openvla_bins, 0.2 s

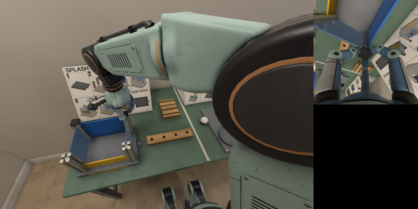R -139 36 504, 1 64 77, -19 -75 63, 29, tips 0 -22 146, 20 10 146, -21 10 146. Base. Head -12 48. Camera 574, 0 -67 -74

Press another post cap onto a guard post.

128 130 130 128 128 128 24 128 128 128 128 128 128 128 128 128 128 128 128 128 128
